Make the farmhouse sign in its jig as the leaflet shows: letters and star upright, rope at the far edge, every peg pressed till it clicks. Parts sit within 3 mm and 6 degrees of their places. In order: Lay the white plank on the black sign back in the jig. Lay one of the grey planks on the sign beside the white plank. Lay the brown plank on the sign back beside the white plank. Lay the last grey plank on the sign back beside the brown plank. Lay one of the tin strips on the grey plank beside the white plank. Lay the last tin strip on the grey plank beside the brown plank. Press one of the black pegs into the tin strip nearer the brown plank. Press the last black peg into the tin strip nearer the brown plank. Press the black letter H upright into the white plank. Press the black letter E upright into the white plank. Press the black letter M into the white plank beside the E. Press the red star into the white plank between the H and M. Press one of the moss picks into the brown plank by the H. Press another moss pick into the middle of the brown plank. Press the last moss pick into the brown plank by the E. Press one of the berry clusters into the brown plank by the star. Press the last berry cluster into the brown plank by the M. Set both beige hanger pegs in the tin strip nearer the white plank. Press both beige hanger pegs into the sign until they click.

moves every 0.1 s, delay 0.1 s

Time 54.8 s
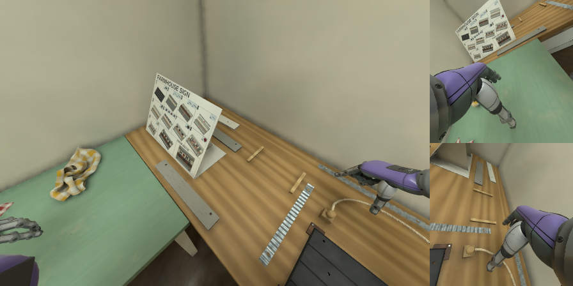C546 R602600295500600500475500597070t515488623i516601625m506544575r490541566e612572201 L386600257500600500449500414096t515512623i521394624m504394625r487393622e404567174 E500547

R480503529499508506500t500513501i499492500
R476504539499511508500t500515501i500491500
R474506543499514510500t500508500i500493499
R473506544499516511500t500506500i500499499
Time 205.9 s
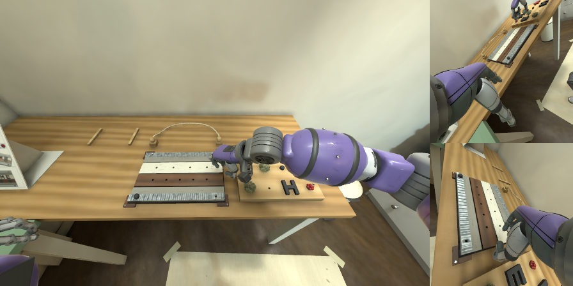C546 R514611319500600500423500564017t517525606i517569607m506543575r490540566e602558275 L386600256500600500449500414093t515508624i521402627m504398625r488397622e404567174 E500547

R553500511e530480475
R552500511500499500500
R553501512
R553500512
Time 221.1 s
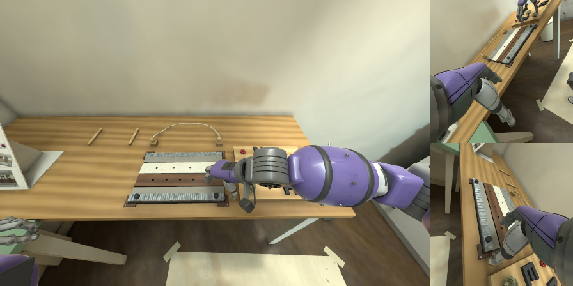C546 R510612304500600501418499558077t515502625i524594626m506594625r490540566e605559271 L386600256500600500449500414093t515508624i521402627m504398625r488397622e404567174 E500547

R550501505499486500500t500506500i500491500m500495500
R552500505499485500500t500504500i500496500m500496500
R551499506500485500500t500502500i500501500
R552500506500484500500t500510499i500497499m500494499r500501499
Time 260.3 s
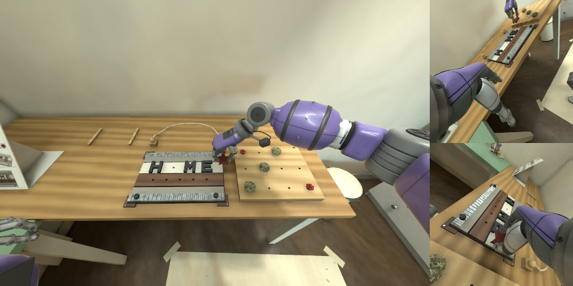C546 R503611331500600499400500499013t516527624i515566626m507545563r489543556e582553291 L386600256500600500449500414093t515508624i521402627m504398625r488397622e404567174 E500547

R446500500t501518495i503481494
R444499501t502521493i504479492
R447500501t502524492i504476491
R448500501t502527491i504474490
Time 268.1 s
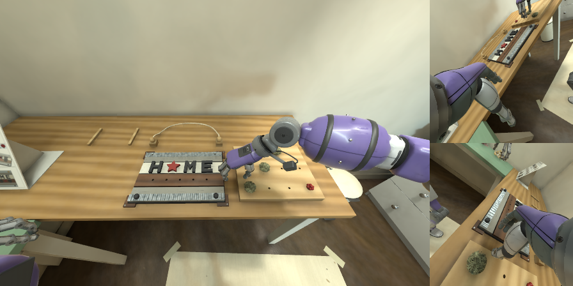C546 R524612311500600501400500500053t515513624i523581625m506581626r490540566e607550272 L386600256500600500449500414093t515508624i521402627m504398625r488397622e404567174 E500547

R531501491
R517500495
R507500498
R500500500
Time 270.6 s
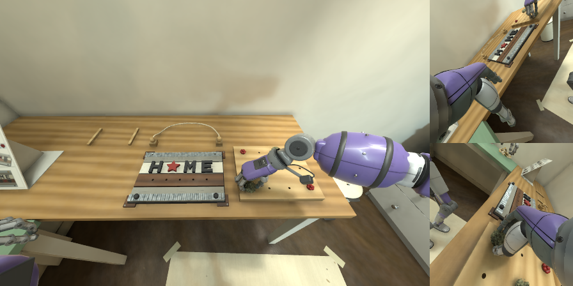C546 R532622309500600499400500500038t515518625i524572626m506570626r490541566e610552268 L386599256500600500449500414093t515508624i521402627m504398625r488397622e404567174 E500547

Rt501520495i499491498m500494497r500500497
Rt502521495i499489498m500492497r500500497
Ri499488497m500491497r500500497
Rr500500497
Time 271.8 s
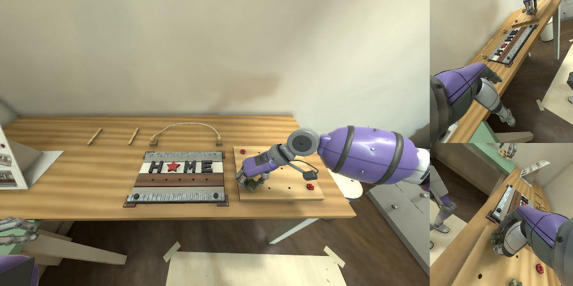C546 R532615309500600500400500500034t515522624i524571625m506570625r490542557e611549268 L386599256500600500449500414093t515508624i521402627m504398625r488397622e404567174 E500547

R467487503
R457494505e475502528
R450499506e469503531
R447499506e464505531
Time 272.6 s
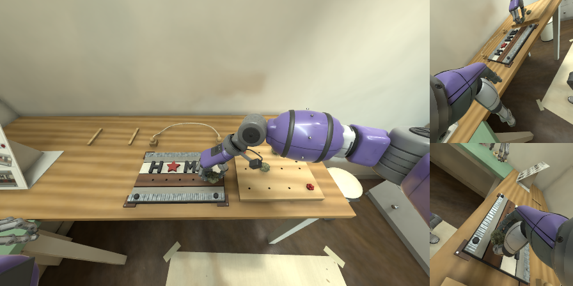C546 R494611313501600499400501499034t515522624i524571625m506570625r490542556e583553291 L386600256500600500449500414093t515508624i521402627m504398625r488397622e404567174 E500547

R445499506
R446500506e451502515
R447500505e450500511
R446500505e448501508
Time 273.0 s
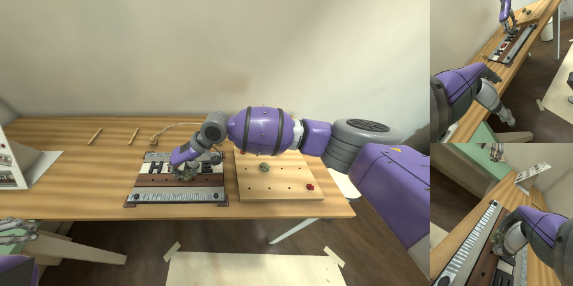C546 R470611316501600499400501499034t515522624i524571625m506570625r490542556e561554298 L386599256500600500449500414093t515508624i521402627m504398625r488397622e404567174 E500547

R448500506e449501504
R452500505e452501500
R460501505e459501497
R467505504e465502495
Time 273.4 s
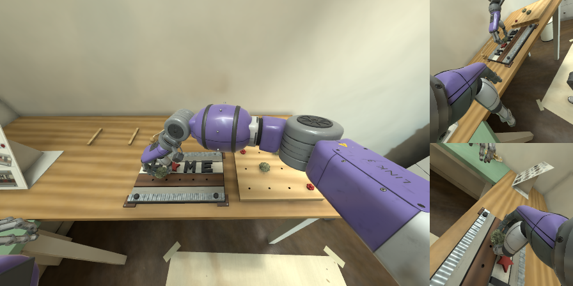C546 R449610318501600499400501499034t515522624i524571625m506570625r490542556e540554298 L386600256500600500449500414093t515508624i521402627m504398625r488397622e404567174 E500547

R478508503
R489510501
R496509501
R499505501
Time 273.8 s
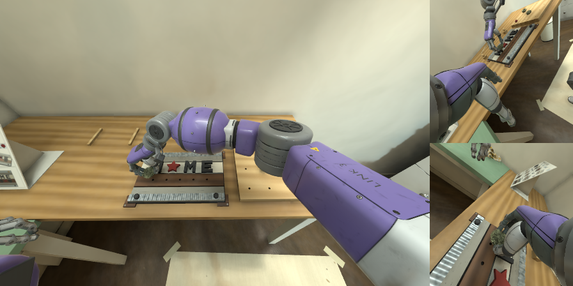C546 R441614319500600499400500499034t515522624i524571625m506570625r490542556e533556296 L386600256500600500449500414093t515508624i521402627m504398625r488397622e404567174 E500547

R500503501
R500504500
R500503500
R500503500
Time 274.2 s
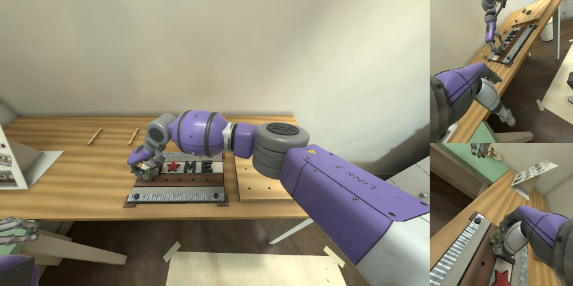C546 R440616319500600499400500500034t515522624i524571625m506570625r490542556e533557296 L386600256500600500449500414093t515508624i521402627m504398625r488397622e404567174 E500547

hold
hold
hold
R500504500t503526492i498485496m499488496r500501500
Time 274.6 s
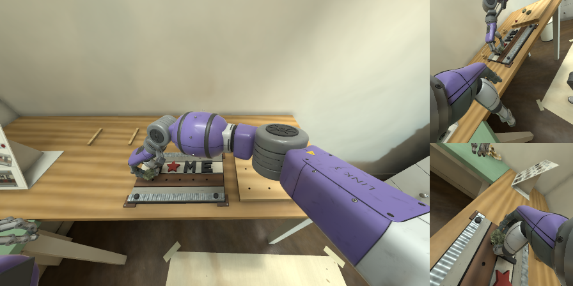C546 R440616319500600499400500500034t515522624i524571625m506570625r490542556e532557296 L386600256500600500449500414093t515508624i521402627m504398625r488397622e404567174 E500547

R500509499t503528492i498484496
R499511499
R499509500m500488496
R500508500
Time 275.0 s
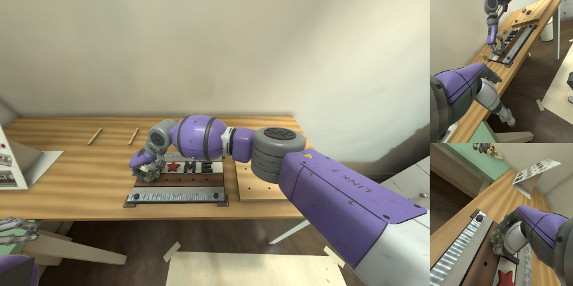C546 R440620319500600499400500500033t515522624i524571625m506569625r490543556e532559295 L386600256500600500449500414093t515508624i521402627m504398625r488397622e404567174 E500547

R500507500
R500507500
R500507500
R500508500
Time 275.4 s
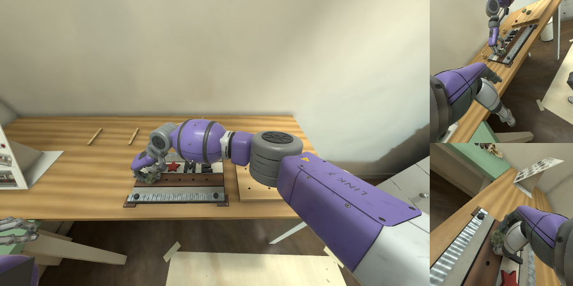C546 R440623319500600500400500499033t515522624i524571625m506569625r490543556e531561294 L386600256500600500449500414093t515508624i521402627m504398625r488397622e404567174 E500547

R500509500
R500509500
hold
hold
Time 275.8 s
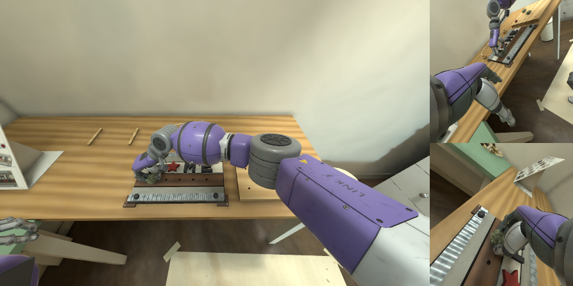C546 R440624319500600500400500500033t515521624i524570625m506568624r490543556e530562294 L386600256500600500449500414093t515508624i521402627m504398625r488397622e404567174 E500547

R500502499
R500501499t503522494i499489497m500492497
R500501499t501508498i500496499m500497499
Rt500499500i500501500m500501500
Rt500499500i500501500m500501500
R500500499t500499500i500502500m500502500
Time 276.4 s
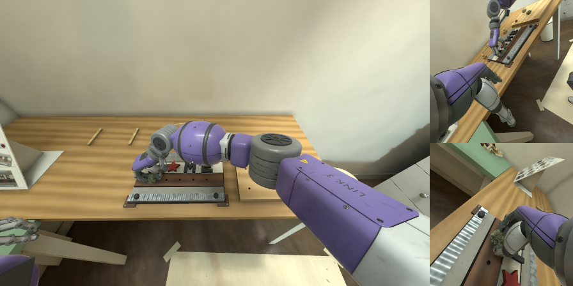C546 R440624319500600500400500500037t515519624i524571625m506570625r490543556e531562294 L386600256500600500449500414093t515508624i521402627m504398625r488397622e404567174 E500547

Rt500498500i500502500m500502500
Rt501495500i500505500m500506500r500499501
Ri500505500m500507500r500498505
Rt500498500r500497507
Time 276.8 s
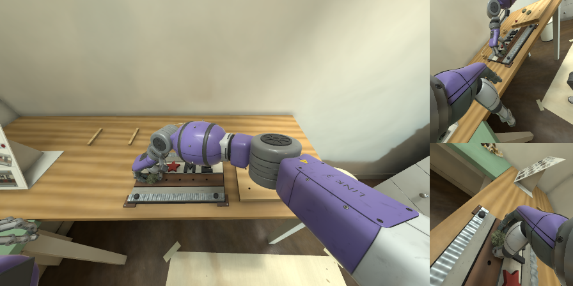C546 R440624319500600499400500499047t515515624i524576625m506576625r490542558e531562294 L386600256500600500449500414093t515508624i521402627m504398625r488397622e404567174 E500547

Rr500498506
R500499500t500499500i500503500m500503500r500499505
R500491500t500498500i500504500
R501481500
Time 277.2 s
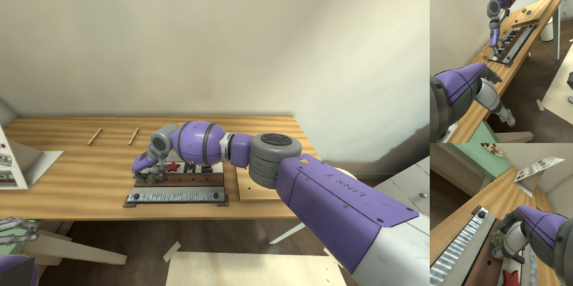C546 R440623319500600499400500499052t515514624i524580625m506580625r490540565e531561294 L386600256500600500449500414093t515508624i521402627m504398625r488397622e404567174 E500547

R505474501m500501501e511484508
R513473501e518483510
R528480503e531488509
R542489505e543495506
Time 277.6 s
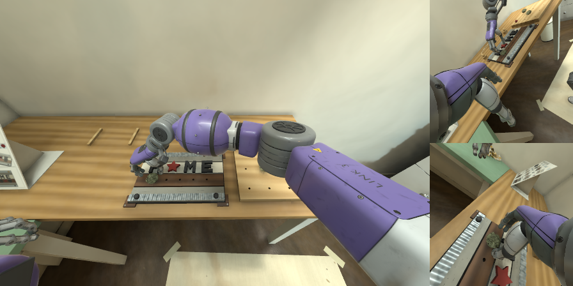C546 R446613320500600500400500500054t515513624i524581625m506581626r490540566e540555298 L386600256500600500449500414093t515508624i521402627m504398625r488397622e404567174 E500547

R550496506e548499503
R552499505e549500499
R553500505e548500495
R553500505e546499492
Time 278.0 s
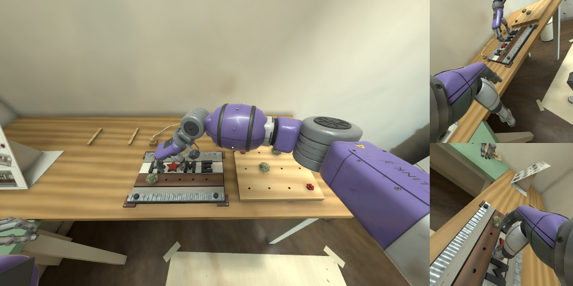C546 R468611322500600500400500500054t515513624i524581625m506581626r490540566e560555298 L386600256500600500449500414093t515508624i521402627m504398625r488397622e404567174 E500547

R554501506e546499490
R553501506500499500500e543499488
R553501506e541498485
R554500506e539497483
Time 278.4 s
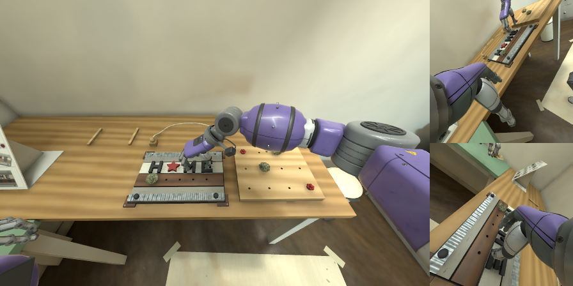C546 R491611324500600501400500499054t515513624i524581625m506581626r490540566e580554292 L386599256500600500449500414093t515508624i521402627m504398625r488397622e404567174 E500547

R553500506e536497482
R553500505e534497481
R554500505e532496480
R554501506e529496479
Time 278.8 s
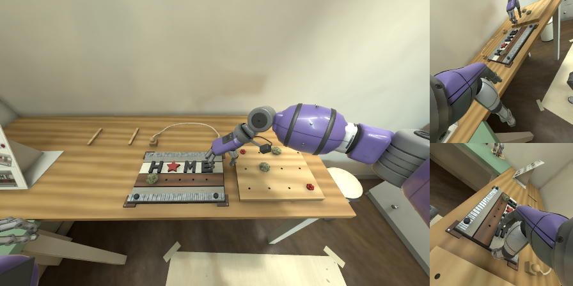C546 R514611326500600500400500499054t515513624i524581625m506581626r490540566e595552284 L386599256500600500449500414093t515508624i521402627m504398625r488397622e404567174 E500547

R553501506e525496480
R552500506e522496480
R552500506e520496481
R549501505e517496483
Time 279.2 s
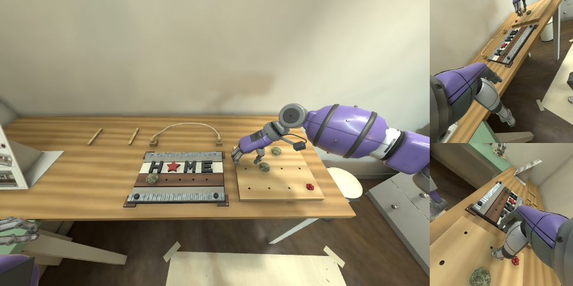C546 R536612329499600500400499499054t515513624i524581625m506581626r490540566e605551275 L386600257500600500449500414093t515508624i521402627m504398625r488397622e404567174 E500547

R545501505e514496486
R535500504
R520500503
hold
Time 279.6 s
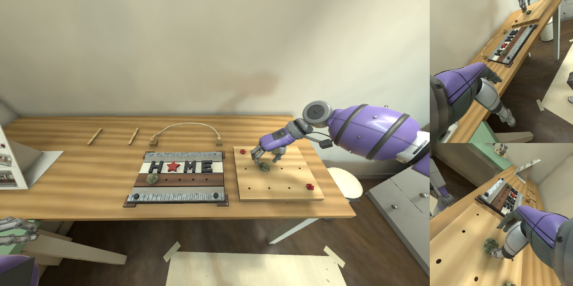C546 R551611330499600500400499499054t515513624i524581625m506581626r490540566e609550271 L386599256500600500449500414093t515508624i521402627m504398625r488397622e404567174 E500547

hold
hold
R499510500
R499520500
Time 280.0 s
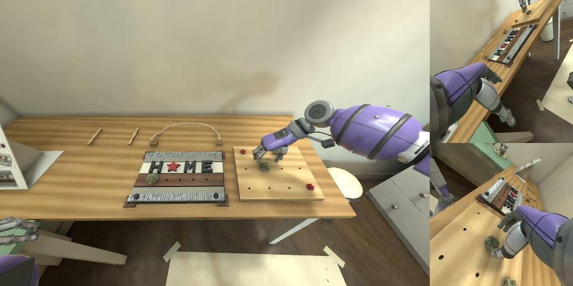C546 R551613330500600500400500499054t515513624i524581625m506581626r490540566e609550271 L386599256500600500449500414093t515508624i521402627m504398625r488397622e404567174 E500547

R499521500500501499500
R499516500
R500513499
R500510500
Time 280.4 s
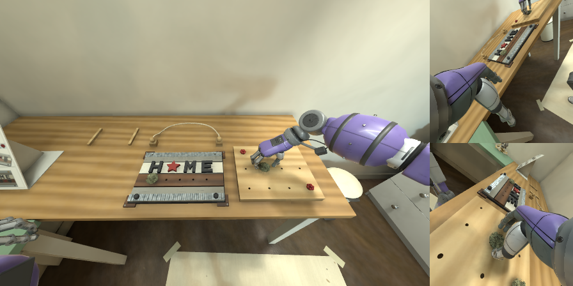C546 R551621330501600500400501500054t515513624i524581625m506581626r490540566e607554271 L386599256500600500449500414093t515508624i521402627m504398625r488397622e404567174 E500547

R500507500
hold
hold
Rt500503500i500497500m500497500
Rt500505500i500495500m500495500
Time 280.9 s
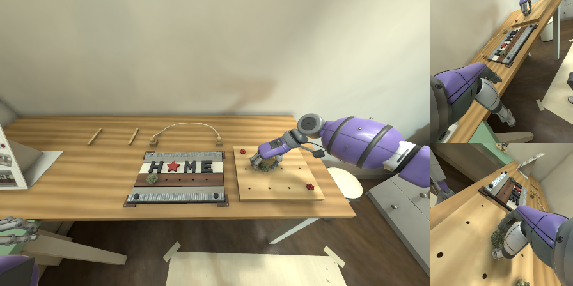C546 R551622330501600500400501500054t515513624i524581625m506581626r490540566e607555271 L386599256500600500449500414093t515508624i521402627m504398625r488397622e404567174 E500547

Rt500505500i500495500m500495500
Rt500504500i500495500m500494500
Rt500504500i500495500m500494500
Rt500504500i500496500m500494500
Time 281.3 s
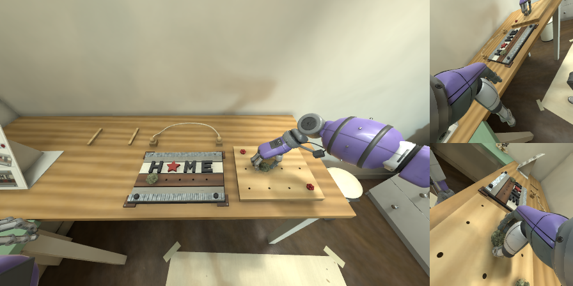C546 R551622330501600500400501500042t515518624i524575625m506574626r490540566e607554271 L386599256500600500449500414093t515508624i521402627m504398625r488397622e404567174 E500547

Rt500504500i500496500m500494500
Rt500499500i500496500m500500499
Ri499495500
Rt500506499i499499500m500496499
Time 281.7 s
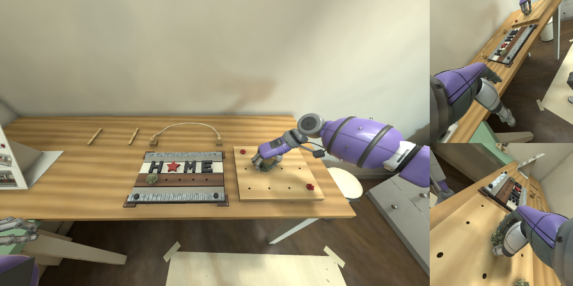C546 R551622330501600500400501500038t515518625i524571625m506571625r490540566e607554271 L386599256500600500449500414093t515508624i521402627m504398625r488397622e404567174 E500547

Rt501516497i499497499m500492498r500501498
Rt501515498r500500497
Rt501515497i500495499m500493498r500500497
Rt501515497i499494499m500492498r500500497
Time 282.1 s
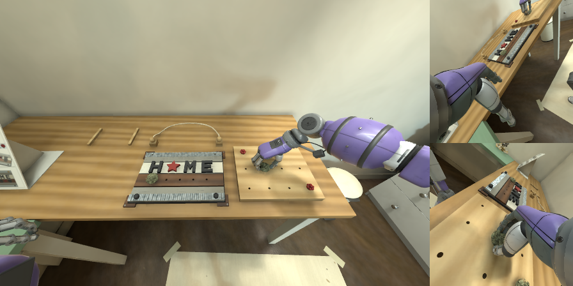C546 R551622330501600500400501500036t515520624i524571625m506570625r490540563e607554271 L386599256500600500449500414093t515508624i521402627m504398625r488397622e404567174 E500547

Rr500500497
R500499500t501515497m500491497r500500497
R500494500t500516497i499493499r500501497
R500488500r500501497
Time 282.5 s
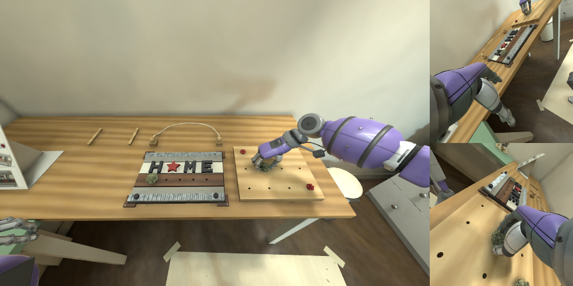C546 R551622330501600500400501500035t515520624i523571625m506570625r490540560e607554271 L386599256500600500449500414093t515508624i521402627m504398625r488397622e404567174 E500547

R499484500m500490497
R497482500t501517496i500493498r500501498
R489481499t501518496e501490503
R478481497r500501499
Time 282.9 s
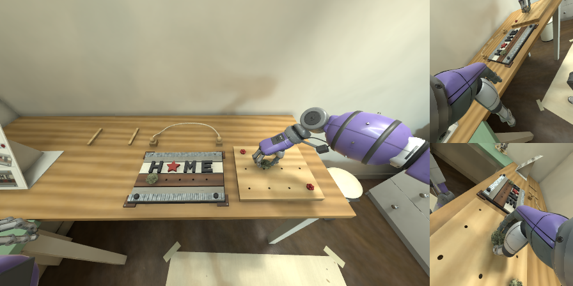C546 R550615330501600500400501500035t515520624i524570625m507570625r490542557e608551271 L386599256500600500449500414093t515508624i521402627m504398625r488397622e404567174 E500547

R465487495r500501499
R454495494t501519496m499489497
R447499493i499492498
R446500492m499489496e479502520
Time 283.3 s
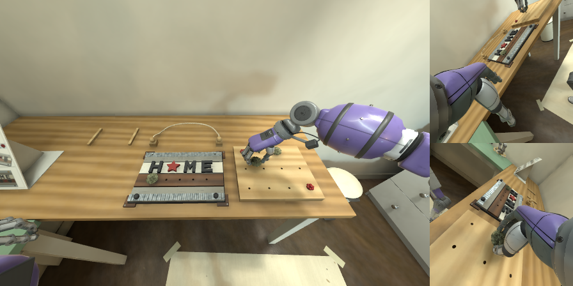C546 R534611328501600500400501500035t515520624i524570625m506570626r490543555e603551277 L386599256500600500449500414093t515508624i521402627m504398625r488397622e404567174 E500547

R444500492500500501500t501520495e476501521
R444499492
R444500492
R444500492
